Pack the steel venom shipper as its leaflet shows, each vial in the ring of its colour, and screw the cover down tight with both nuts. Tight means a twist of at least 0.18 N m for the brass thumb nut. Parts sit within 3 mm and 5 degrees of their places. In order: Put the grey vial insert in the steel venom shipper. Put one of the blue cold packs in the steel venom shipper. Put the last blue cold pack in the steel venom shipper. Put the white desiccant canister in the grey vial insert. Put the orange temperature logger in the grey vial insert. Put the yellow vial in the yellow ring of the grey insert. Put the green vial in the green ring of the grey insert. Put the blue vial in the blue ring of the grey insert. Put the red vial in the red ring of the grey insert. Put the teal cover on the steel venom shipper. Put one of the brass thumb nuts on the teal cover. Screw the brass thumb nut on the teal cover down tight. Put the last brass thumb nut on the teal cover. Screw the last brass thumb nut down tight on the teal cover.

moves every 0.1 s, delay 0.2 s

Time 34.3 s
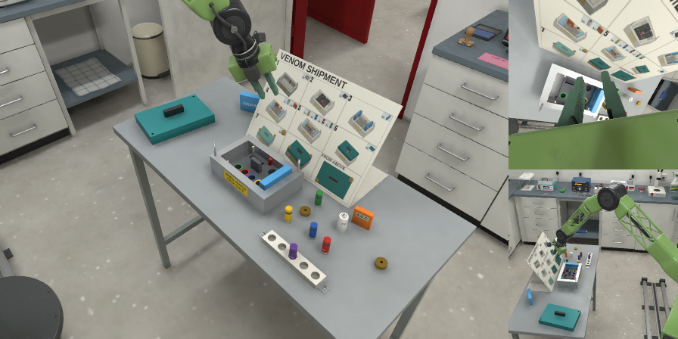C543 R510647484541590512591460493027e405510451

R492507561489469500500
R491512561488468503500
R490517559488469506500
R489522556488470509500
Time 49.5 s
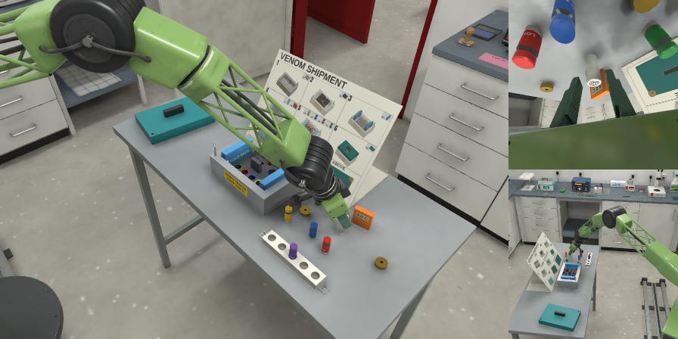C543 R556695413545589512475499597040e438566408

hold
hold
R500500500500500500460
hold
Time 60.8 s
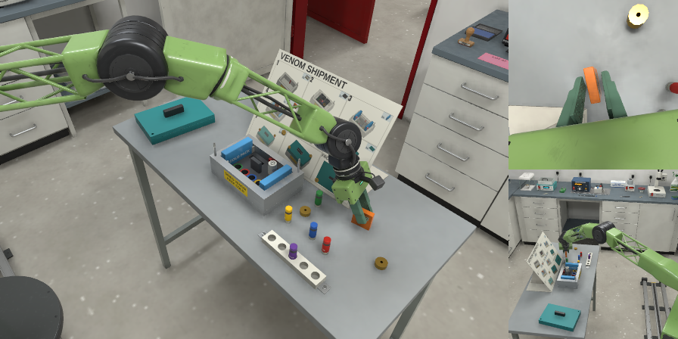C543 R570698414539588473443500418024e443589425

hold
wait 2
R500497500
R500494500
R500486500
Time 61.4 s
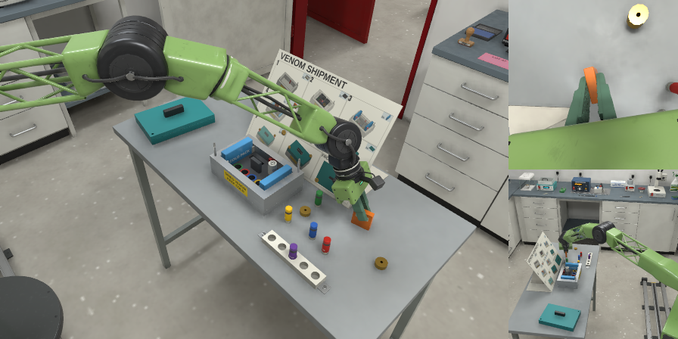C543 R570698414539588473443500418013e443589424

R499479501
R496470503
R493468505
R493474505500501500500
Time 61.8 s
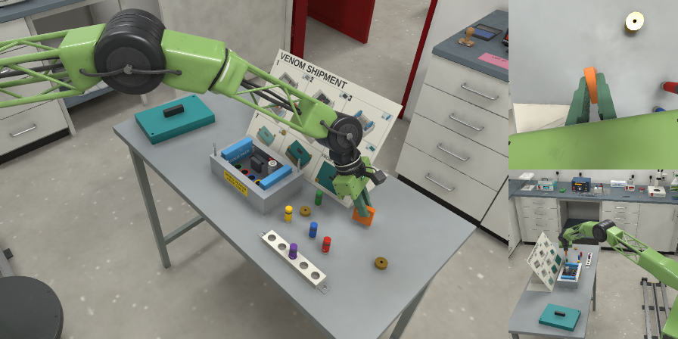C543 R570693414539588473443500418013e442584425

R494485504
R497494502
hold
hold
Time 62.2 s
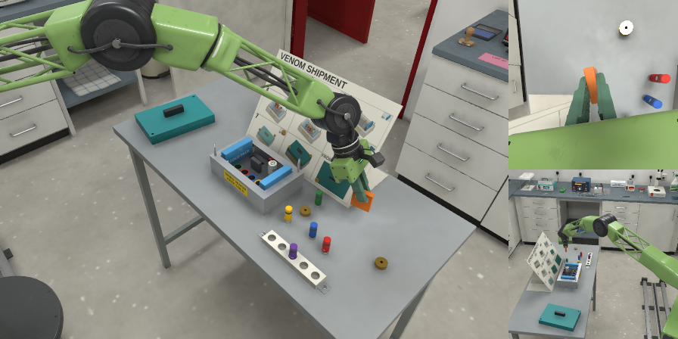C543 R567682416539588473442501418013e440573426

hold
hold
R498497502
R494492505500501500500
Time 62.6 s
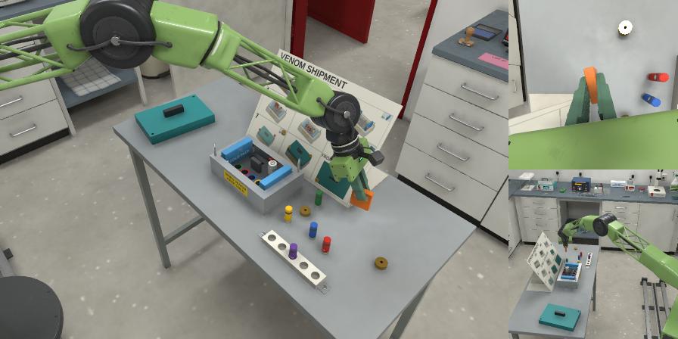C543 R567682416539588473442500418013e440573426

R483481513500502500500
R471473522500503500500
R461471530500504501500
R456475534500504501500
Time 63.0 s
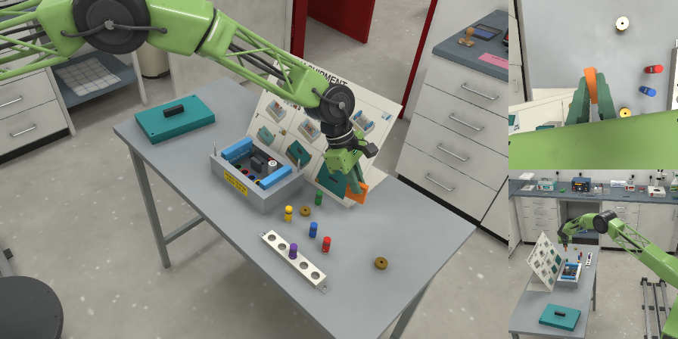C543 R562676420539588472441501420013e438567428

R453481535499505501500
R450485537500505501500
R450491538500505501500
R450495538500505501500
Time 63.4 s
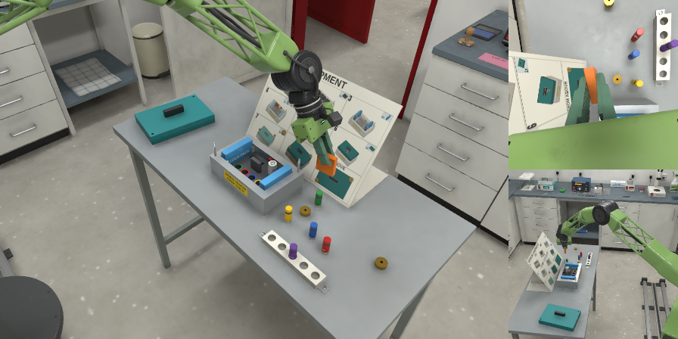C543 R543666434537588470436501423013e429545437

R450500538500506501500
R449505538500506501500
R451512537500505501500
R453519535500505501500
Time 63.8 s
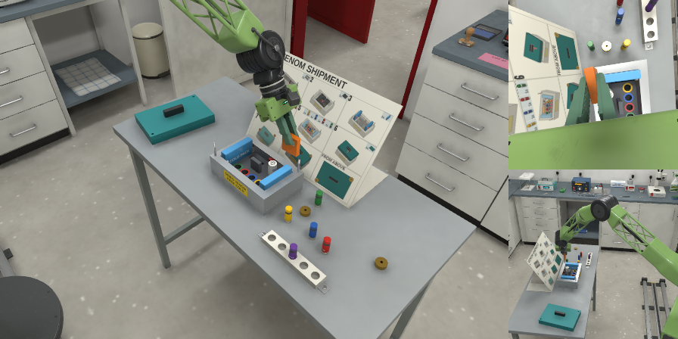C543 R519665452534588467429501429013e418528452

R463527528500504501500
R474533520500503501500
R486533511
R495528504
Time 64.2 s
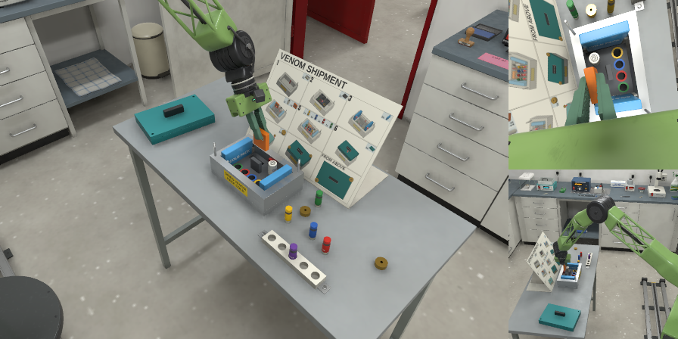C543 R503676464532588465425500433013e415529463

R499517500
R500508500
R500503500
hold
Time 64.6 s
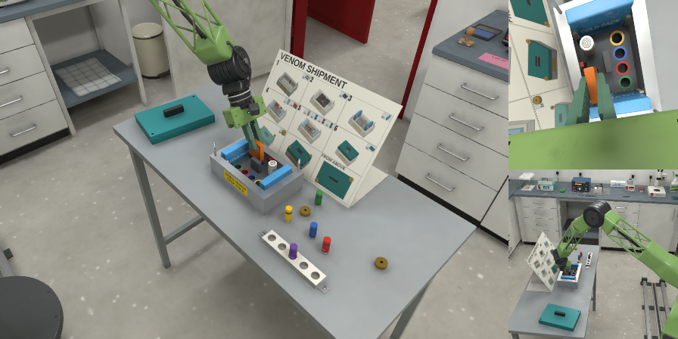C543 R502684465531588465425500434013e417534465

hold
hold
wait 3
R500502500
R499505500
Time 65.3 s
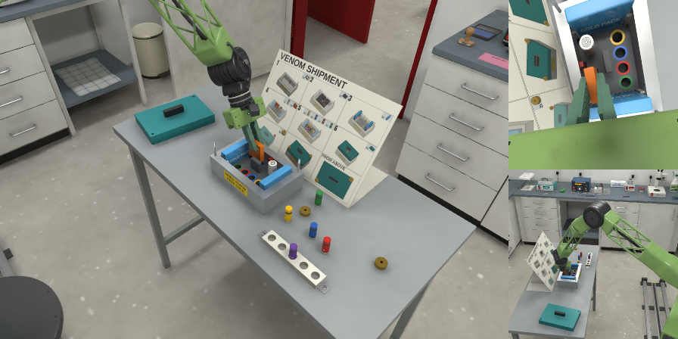C543 R502684465531588465425500434013e417535465

R499508500500501499500
R500510500
R501511500
R500511500
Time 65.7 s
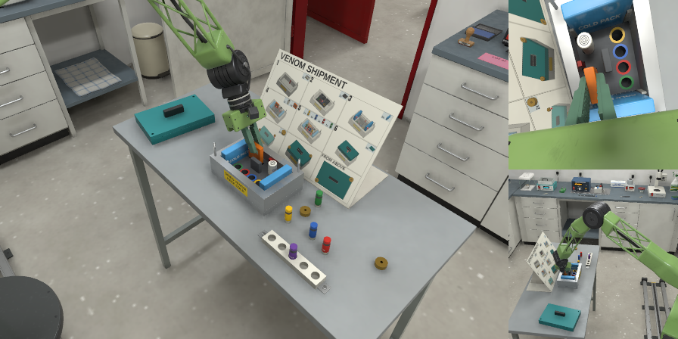C543 R501687465531588465425500434013e418536465

R500510500
R500507500
R500504500
hold
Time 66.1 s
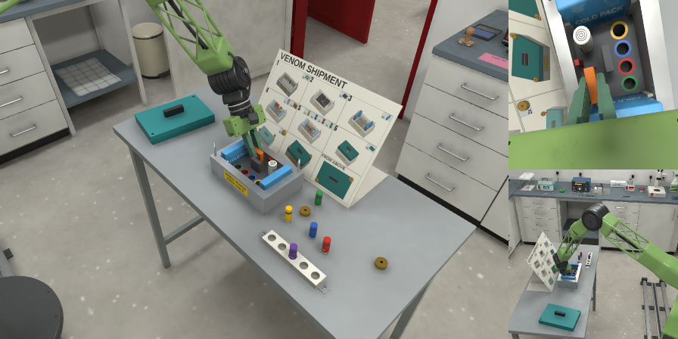C543 R502691465531588465425500434013e420540466

hold
hold
R500500500500500500514
R500500500500500500506
hold
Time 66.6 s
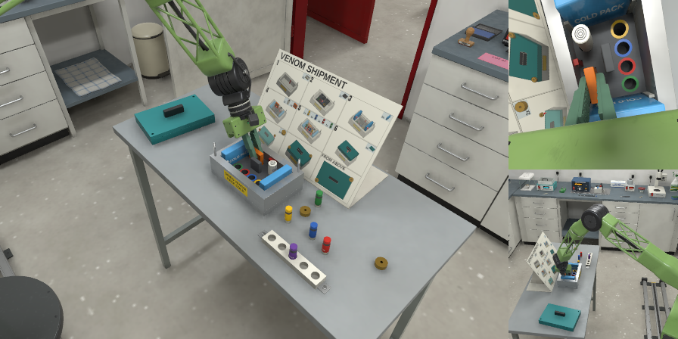C543 R501692465531588465425501434013e420540466

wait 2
R500499500
R500495500
R500489500
R500483499500499500500
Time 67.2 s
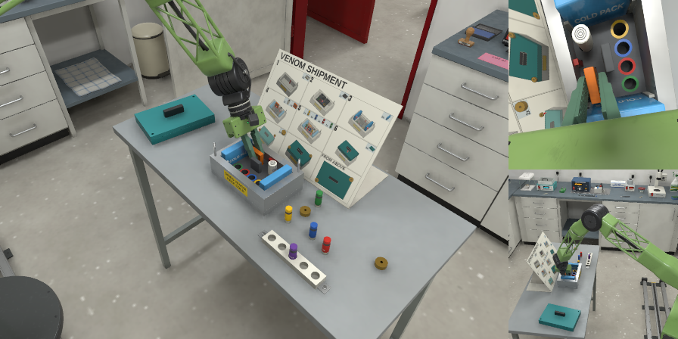C543 R501691465531588465425501434019e420540466

R501478498501499500500
R503478492505496499500
R507482483512492498500
R510488470515487498500
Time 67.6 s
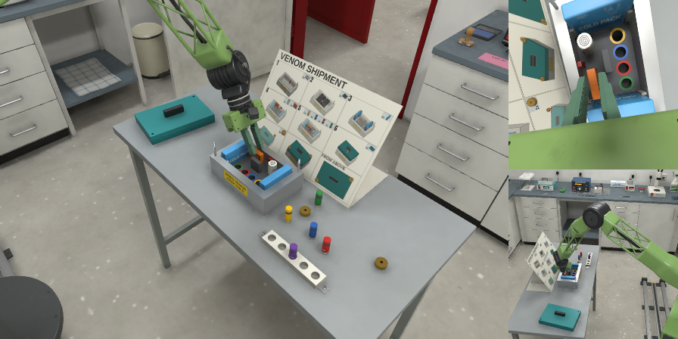C543 R502685465532588465425501434019e418535464

R514492459514484497500
R515496451508484498500
R516500444499485500500
R516505443491487501500
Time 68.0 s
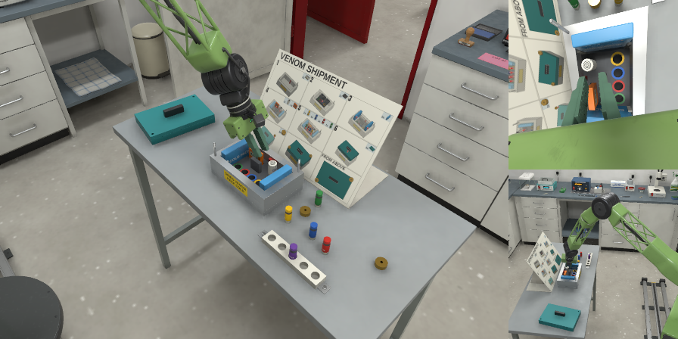C543 R506679454539591487438516423019e417526447

R516509445487489501500
R515511455488491501500
R514513468492494501500
R509512481495497501500
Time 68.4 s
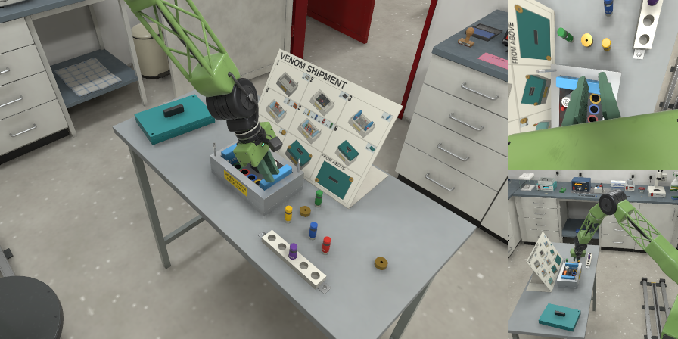C543 R513681428540590486456506411019e422530429

R505507492
R502502498
R501501500
hold
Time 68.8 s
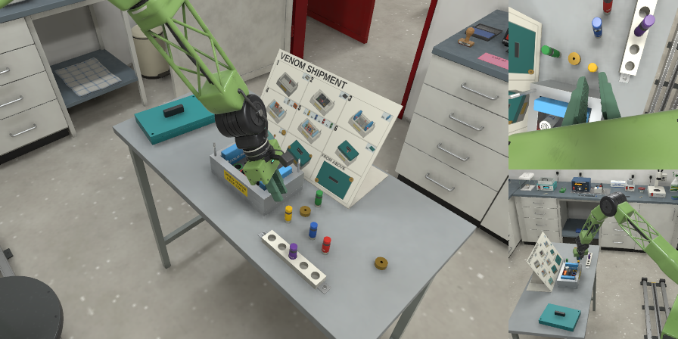C543 R516685421540590482460500408019e425534426

hold
hold
hold
R500500500500500500515
hold
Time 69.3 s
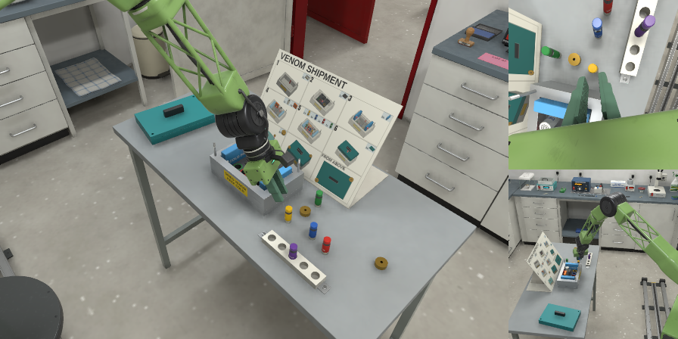C543 R517685421540590482459500409019e425534426

hold
hold
R500501500
R501502500
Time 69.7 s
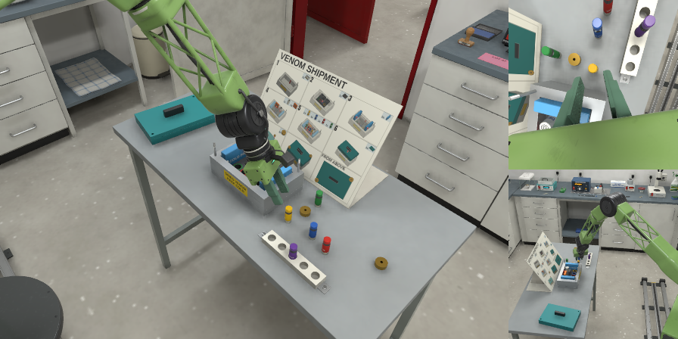C543 R517685421540590482459500409034e425534426

R503507499
R506514497
R509520496500499500500
R510521496
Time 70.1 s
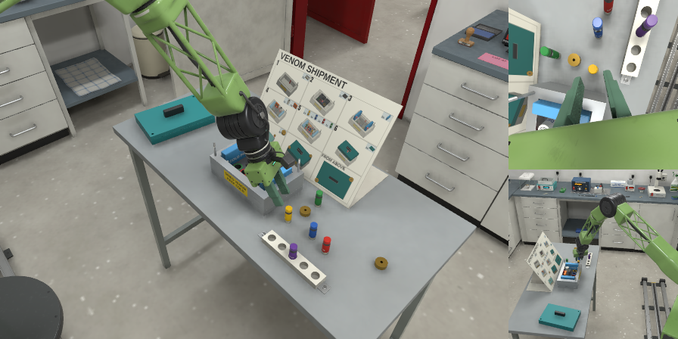C543 R517687420540590482459500409034e426535426

R509519496
R508516497
R506511498
R502506499
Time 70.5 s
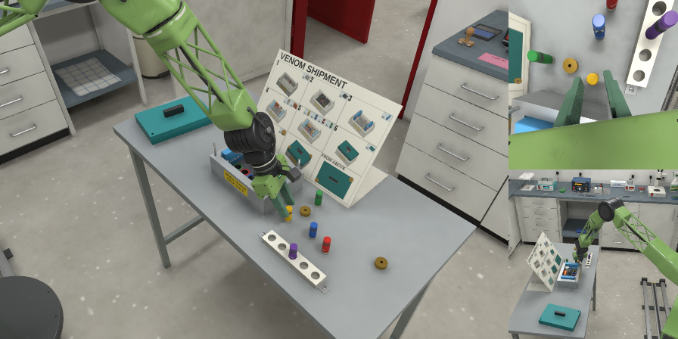C543 R522697419540590482460500408034e430545425

hold
hold
R501500500
hold
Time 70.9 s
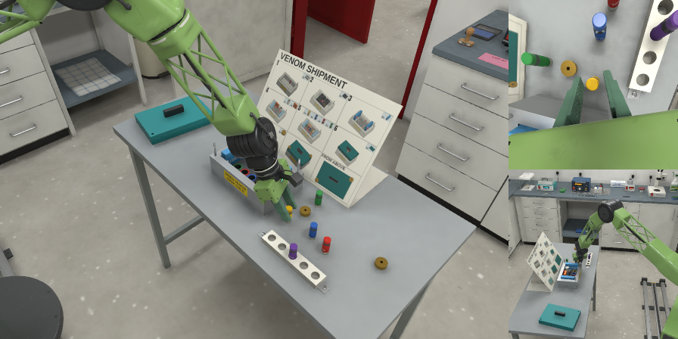C543 R522698418540590482460500408034e431546425

hold
R500500500500500500466
hold
hold
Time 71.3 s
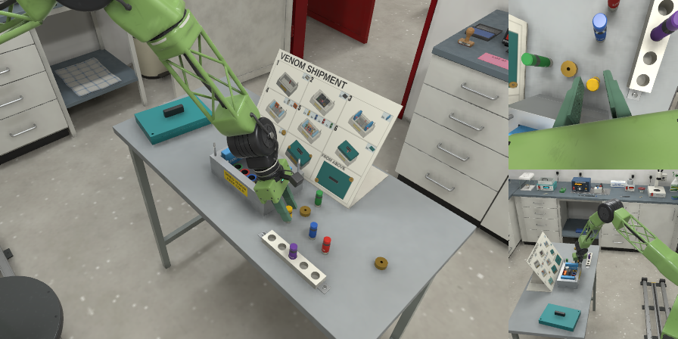C543 R523698418540590482460500408034e431546425

hold
hold
hold
R500498500
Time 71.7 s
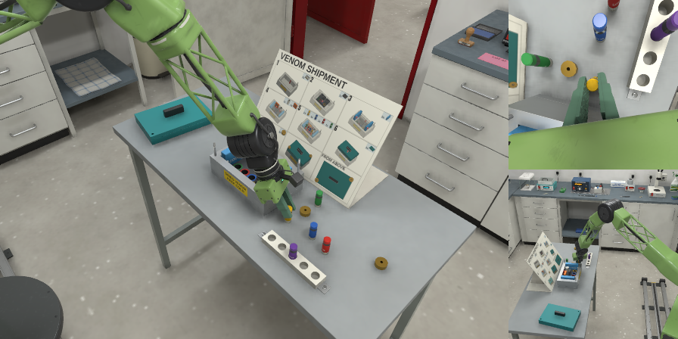C543 R523698418540590483460500408016e431547425

R500496500
R500491500
R500484500
R499475500
R498468501500501500500
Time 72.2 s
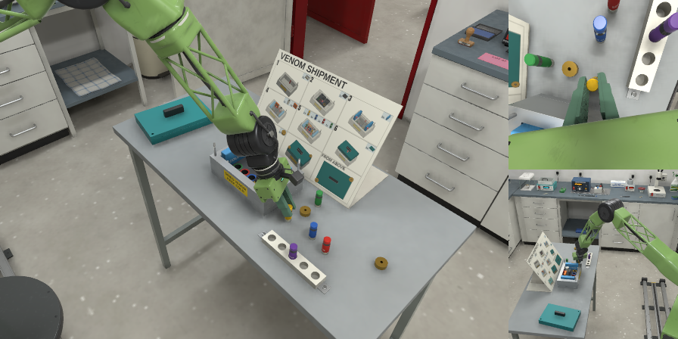C543 R523696418540590482460500408016e430545425

R498470502
R497480503500502500500
R498490502
hold
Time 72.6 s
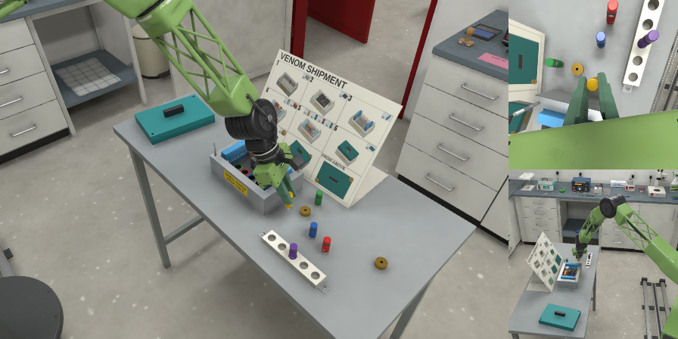C543 R522684419540590482460500409016e426536425

hold
hold
hold
R499497502500501500500
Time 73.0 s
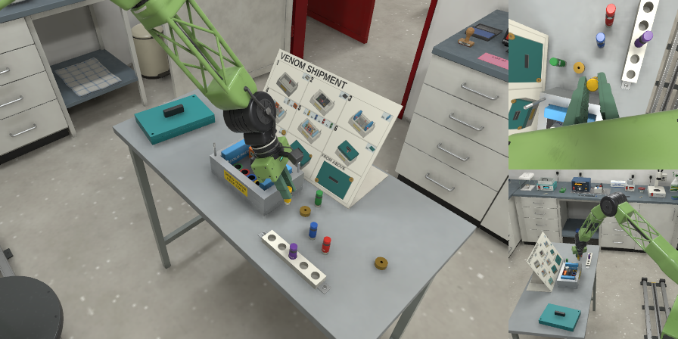C543 R521682419540590482458500409016e425534425

R496492505500503500500
R487483516500508500500
R478477527500514500500
R470480538500519500500
